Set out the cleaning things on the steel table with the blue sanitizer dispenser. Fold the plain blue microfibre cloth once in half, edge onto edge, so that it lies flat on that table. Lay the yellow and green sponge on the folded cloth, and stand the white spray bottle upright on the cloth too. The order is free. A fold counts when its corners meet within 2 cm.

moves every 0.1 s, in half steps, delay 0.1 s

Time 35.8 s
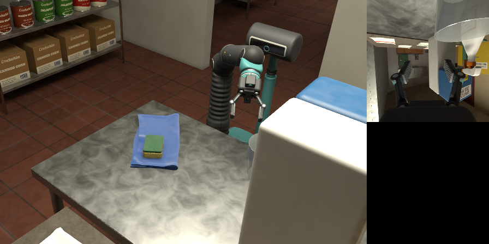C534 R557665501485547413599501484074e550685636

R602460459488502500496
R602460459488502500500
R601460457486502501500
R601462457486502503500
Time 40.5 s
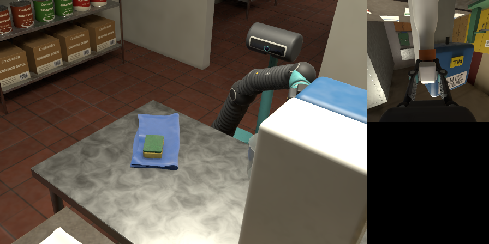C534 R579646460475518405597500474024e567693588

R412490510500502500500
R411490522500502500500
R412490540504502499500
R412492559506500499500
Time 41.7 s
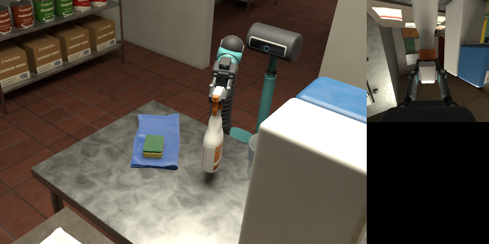C534 R529643491476528407597500475024e551685622

R432496587
R434496589500500502500
R436496588
R434496589502500500500
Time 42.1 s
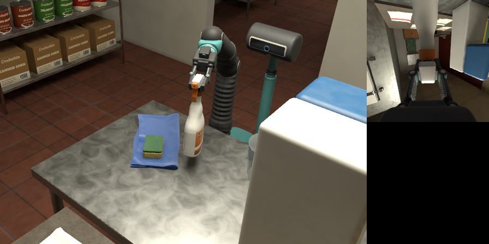C534 R515643509477528407597500476024e555685635

R434496587502500500500
R434498587
R434498587500500502500
R434498587
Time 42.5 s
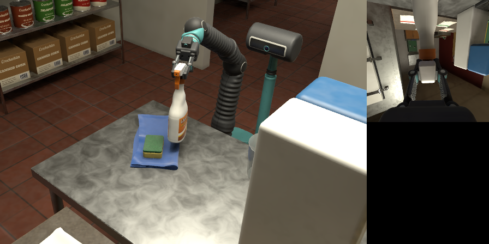C534 R500643530478529407597500477024e563686639

R434498587502500500500
R436500585
R442518575
R451536559500500500500
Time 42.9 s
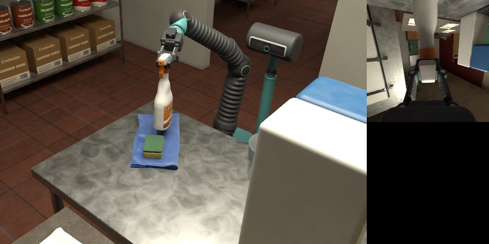C534 R487643548479530407597500478024e568686634

R472546534
R488548513
R500536500502500500500
R502524498
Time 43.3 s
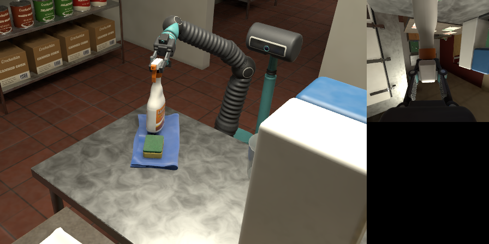C534 R482651554479530407597500478024e572687632

R500512500
hold
hold
hold
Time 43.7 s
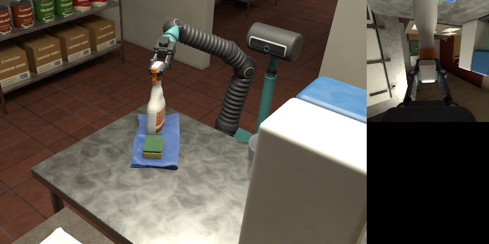C534 R482654554479530407597500478024e573687632

R496506491505500497500
R494506483509500496500
R494506479511500496500
R494510481509500496538
R495508487
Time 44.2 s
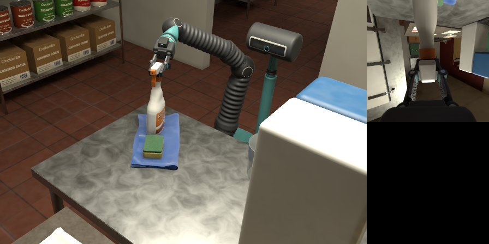C534 R482654551479535409597500478024e570686632

R497506495504500497500
hold
hold
hold
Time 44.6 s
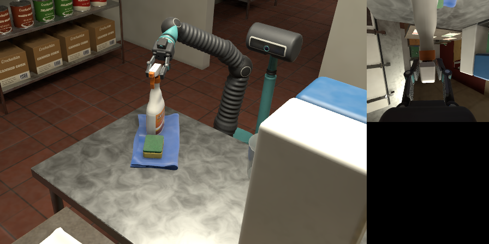C534 R481655549479537410597500478047e568686632

hold
hold
R500500502
R503496514
R506488529
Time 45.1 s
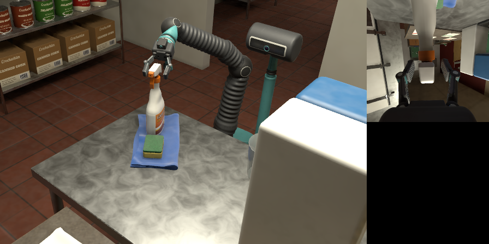C534 R481655550479537410597500478062e568686632

R512480549
R515474564
R517468576
R518466578500500500523
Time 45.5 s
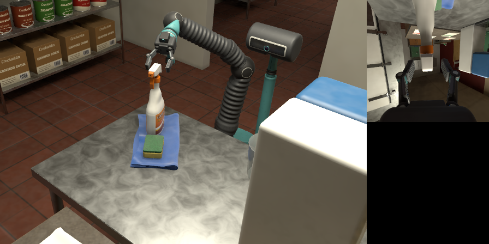C534 R483652559479537410597500477062e571687630

R517464574
R515464566502498500534
R510472549
R507480533500500500500
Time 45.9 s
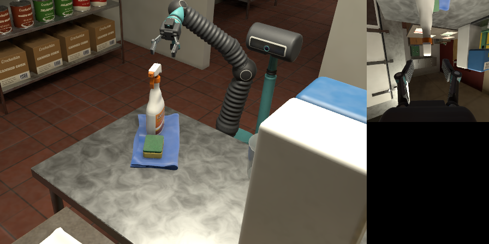C534 R487644574479537410597500478073e571686625

R503488516
hold
hold
hold
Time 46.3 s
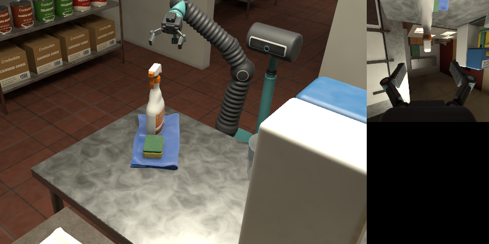C534 R488642579479537410597500477096e570686623

hold
hold
hold
hold
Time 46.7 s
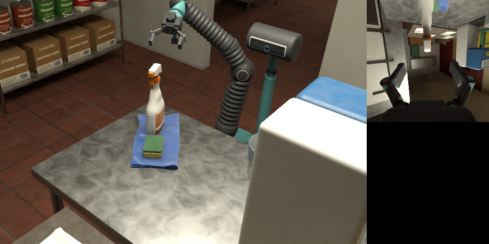C534 R488642579479537410597500478096e570686623

hold
hold
hold
hold
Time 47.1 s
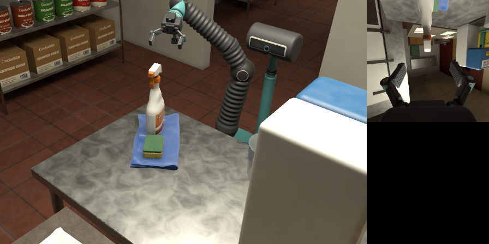C534 R488642579479537410597500478096e570686623

done
